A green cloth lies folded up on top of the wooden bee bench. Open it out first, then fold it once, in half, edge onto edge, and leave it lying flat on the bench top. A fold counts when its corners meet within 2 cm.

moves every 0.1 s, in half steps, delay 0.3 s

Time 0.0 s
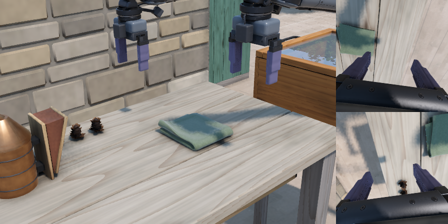C524 R472590539500600500564500423094e546541591 L546578477500600500564500423094e628545508

hold
R500494500 L500494500
R500480500e500482500 L500480500e500482500
R500464500e500464500 L500464500e500464500
R499458498e500456500 L497458499e500456500
R500464500e500458500 L500464500e501460502
R500476500e500470500 L501476502e501470502
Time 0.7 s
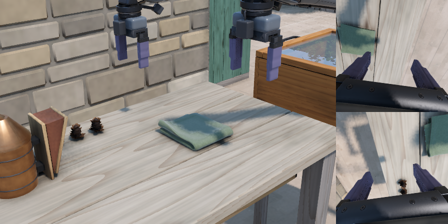C524 R472586539500600500564500423094e546540591 L546575477500600500564500423094e628544508

R500490500
hold
hold
hold
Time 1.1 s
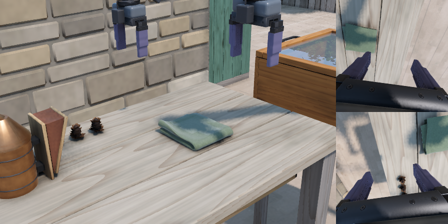C524 R472580539500600500564500423094e545531591 L546568477500600500564500423094e628535508

hold
R523522516500486500460 L509536521500502500460
R544542531500474500460 L517572541500504500460
R559554543500470500460 L526588555500504500460
R556546538500468500500 L521582553500504500500
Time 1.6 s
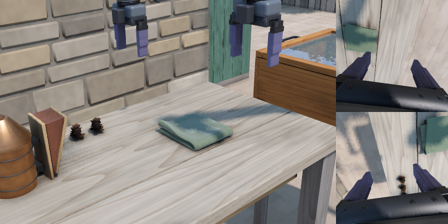C524 R472580539500600500565500424094e547532593 L546569477500600500563500423094e629536509

R560540540500468500460 L521572558500504500460
R567536547500472500471 L525562567500504500462
R577530555500478500500 L531548573
R580520557500484500500 L531532573
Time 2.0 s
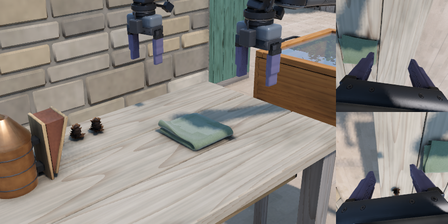C524 R483589546500600500579500439072e557537599 L550586487500600500561500421072e636538513

R582512556502486499500 L526520573501502502500
R582508556502486499500 L528514575
R580506557499488498500 L530510576
R580506557499488498500 L531510577500502500500
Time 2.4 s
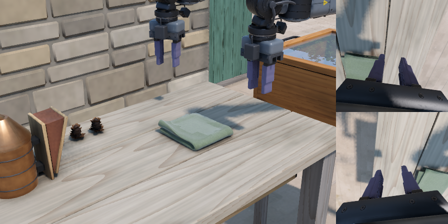C524 R499596558499600500589500454043e573541610 L556596503501600500560499420034e645540517

R582506556500488500500 L531508577
R582506556500488500500 L529508577500502500500
R583506558500488500500 L529508577
R583506558502488499500 L530508578
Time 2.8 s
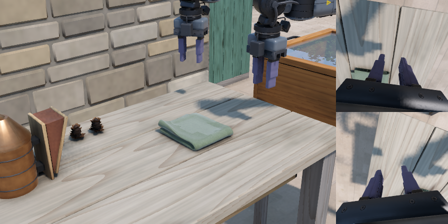C524 R520597572500600500593500464043e596538626 L563599522500600500558500419034e655541519

R582506559502488499500 L531508577502502499500
R580506557500488500500 L531508577
R582504556500488500500 L530508578501502502500
R577504552500488500500 L528508572
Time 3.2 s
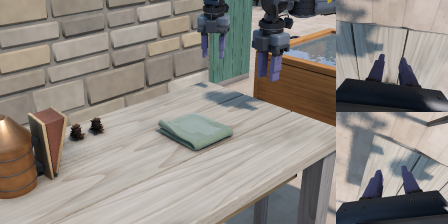C524 R538598585500600500596500473043e613530639 L570601539500600499558499418034e658541518

R547504532 L518506543
R514502510499498498500
hold
R501500497
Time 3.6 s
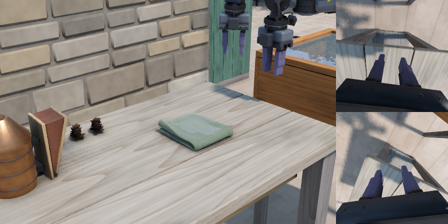C524 R553599595500600500598501481043e621520650 L576603553500600500557500418034e659541517

hold
hold
L498500501
hold
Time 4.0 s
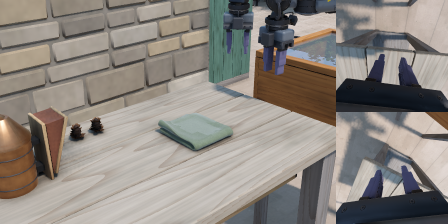C524 R555599596500600500598500481043e623518650 L577603555500600500557500418034e659541518

L498500501
hold
hold
hold
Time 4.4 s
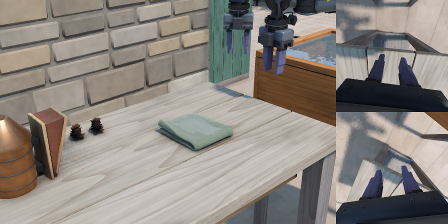C524 R555599597500600500598500481043e623518650 L576603555500600500557500418034e658541518

B503499500
B510497502
B521493504
B532489506
R494498499 B541486507
B549483508
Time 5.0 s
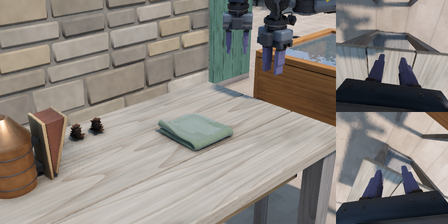C524 R554600596500600500598500482043e622518649 L575603555500600500557500418034e657541517

B556481510
B560480511
B562480511
B561480510
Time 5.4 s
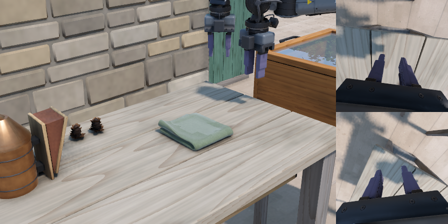C524 R537599588500600500599500484043e603518643 L558603547500600500559500419034e641541511

B559481510
B554482510
B548484509
B540486507
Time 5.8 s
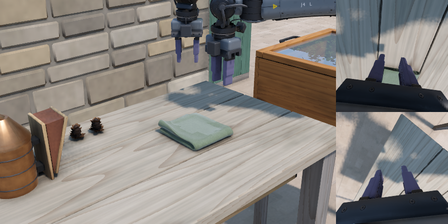C524 R509599574500600500599500487043e574518632 L533603534500600500561500421034e617541502

B531489505
B521493503
L504500502 B510497502
hold
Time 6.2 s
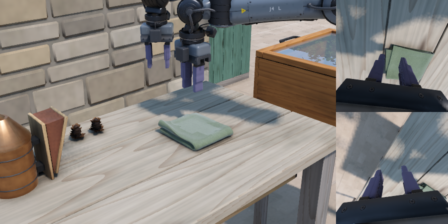C524 R488599563500600500599500490043e552518622 L512603523500600500563500423034e597541493

hold
hold
hold
hold
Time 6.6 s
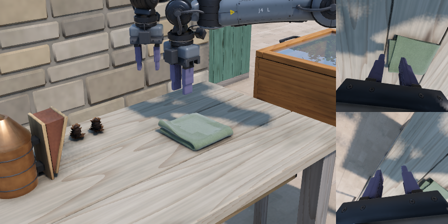C524 R483599560500600500600500490043e546518619 L507603521500600500564500423034e592541491

hold
L502538503488500489500
L503576505477502479500
L499578503476502482500
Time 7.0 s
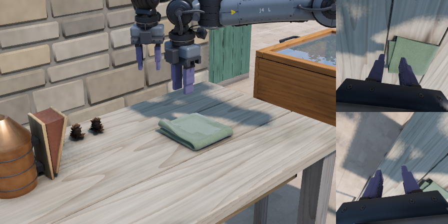C524 R483599560500600500600500490043e546518619 L507603521500600500564500423034e592541491

L501564502481502486500
L503550501490502492500
L500536500498500497500
L502520499
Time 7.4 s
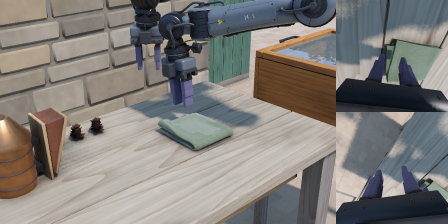C524 R482599560500600500600500490043e546518619 L507615521510599487562483424034e581540491

hold
hold
hold
hold
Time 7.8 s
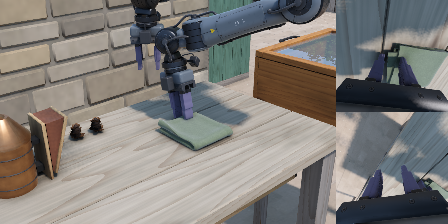C524 R483599560500600500600500490043e546518619 L508624521515597483561477424035e576540494

hold
hold
L503502501
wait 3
L500500500500500500465
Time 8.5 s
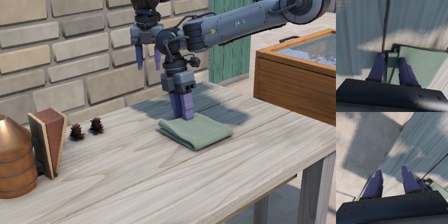C524 R483599560500600500600500490043e546518619 L508624521514597483561477424035e576540494

hold
hold
hold
hold
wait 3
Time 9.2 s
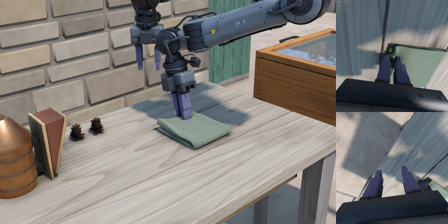C524 R483599560500600500600500490043e546518619 L508624521515597482561477424006e576540493

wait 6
L500498500
L502492499
L502484496501500502500
L503474493503500505500
L505464490506500506500
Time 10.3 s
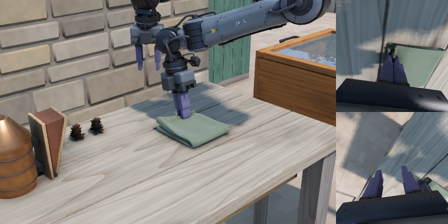C524 R483599560500600500600500490043e546518619 L508623521515597482561477424005e576540493

L512456485508500505500
L516452480510500508500
L520448475511500510500
L518460476510500508500
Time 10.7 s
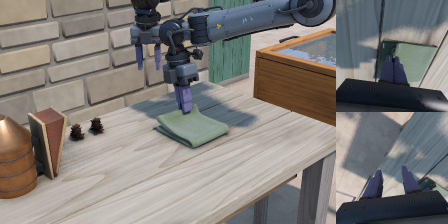C524 R483599560500600500600500490043e546518619 L509616519511598486562482424005e581540490

L508482487
hold
hold
hold
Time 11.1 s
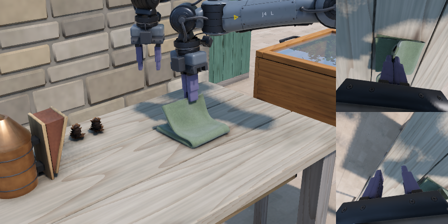C524 R483599560500600500600500490043e546518619 L513607515506600493563491423005e593541486

hold
L519474474505500504500
L539450446510500508500
L553448432510500508500
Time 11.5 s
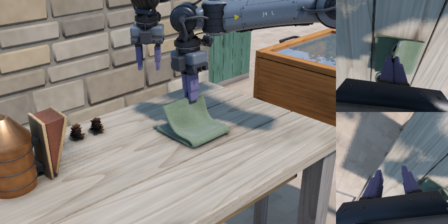C524 R483599560500600500600500490043e546518619 L513607515506600493563491423005e593541486

L554456433506500506500
L557466430504500502500
L561478422
L562494423500500500500
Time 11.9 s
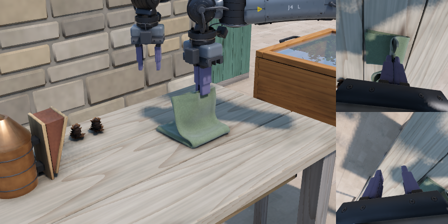C524 R483599560500600500600500490043e546518619 L521597503501600499563499422005e607539485

L561508425
L558526428
L554544436
L543564453
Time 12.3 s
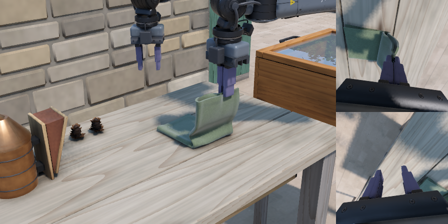C524 R483599560500600500600500490043e546518619 L534594487500600500563500422005e623534491

L534576468
L523570480
L516562487
L512558490
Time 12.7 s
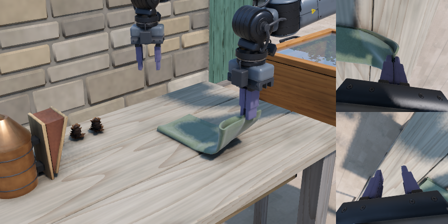C524 R483599560500600500600500490043e546518619 L545605475500600500563500422005e627531506

L509552492
L505530497
hold
L500500500
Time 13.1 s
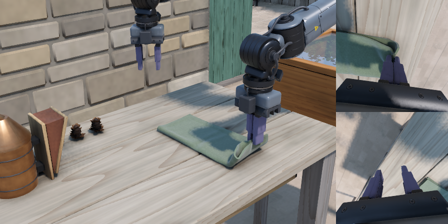C524 R483599560500600500600500490043e546518619 L549620471500600500563500422005e623532511

hold
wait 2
R516504480500488500500 L500500500500500500539
R533508462500478500500
R539508460500474500500
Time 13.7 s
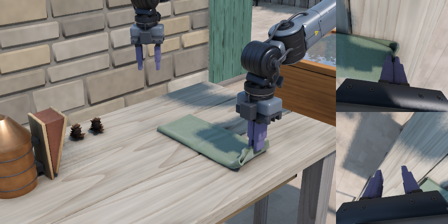C524 R483599560500600500600500490043e546518619 L549621471500600500563500422005e623532511

R540510459500474500500 L500498500
R540510459500474500500 L505494497
R539508458499474498500 L509488492
R541510457499474498500 L516480485
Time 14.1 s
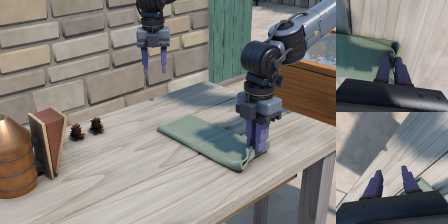C524 R489601553500600500600500506043e526520630 L549621471500600500563500422031e623532511

R541510457500474500500 L523474480500504500500
R538508459500474500500 L515478490500524500500
R540508459499474498500 L508484502500544500500
R542510458499474498500 L507488507500554500500
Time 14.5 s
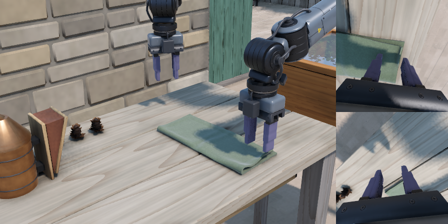C524 R498603544500600500597500526043e508525629 L552617469500600500563500422044e624531514

R539510458500474500500 L505490511500558500500
R538508459500474500500 L503490512500558500500
R539508458499474498500 L503490515500558500500
R540510459499474498500 L502490518500558500500
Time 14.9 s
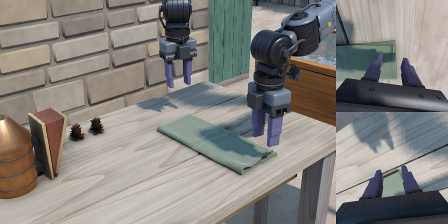C524 R506605536500600500591500542043e501528624 L554614469500600500539500408044e628529512

R537508462500476500500 L501490516500556500500
R521504474500484500500 L501490516502556499500
L502490518502558499500
L501490521501558502500
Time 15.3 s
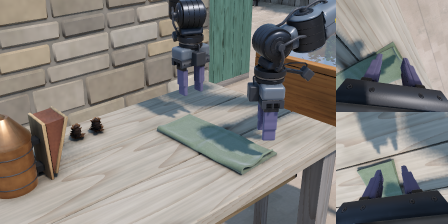C524 R514607527500600500580500560043e496533613 L554612472500600499495499400044e633528506

R501500502 L503490519501558502500
L504490517500558500500
L501490516500552500500
L501494509502532499500
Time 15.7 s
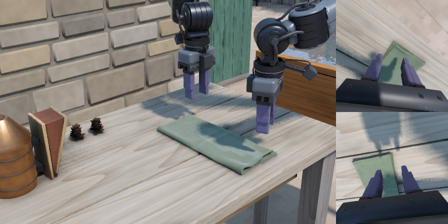C524 R517608524500600500576500565043e496535610 L555609476500600500448500415044e637527499

hold
hold
L500500500500500500500
hold
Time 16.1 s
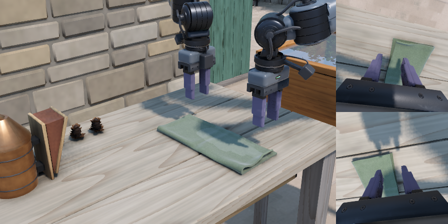C524 R517608523500600500576500565043e496535610 L555608479500600500424500435044e637526495

R499506498502500499500 L499506498
R498532497504502495500 L502532492504500495500
R498558494508502490500 L502558484508500490500
R498562494508500490500 L500562488508502490500
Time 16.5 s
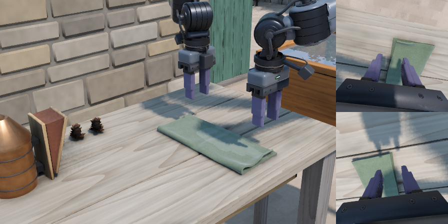C524 R517608523500600500576500565043e497535609 L555608479500600500424500435044e637527495

R499550496506500494500 L501550490506502494500
R499540498 L501540494
R498532501 L499532498
R500516500 L502518499
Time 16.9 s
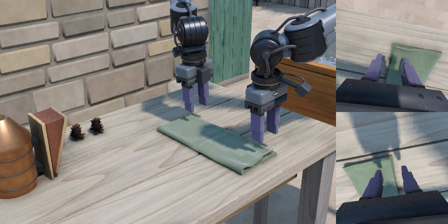C524 R517618522506600505576493564043e505537606 L555618477505600505424507436044e630531496

R500504500
hold
hold
R500504500 L500502500
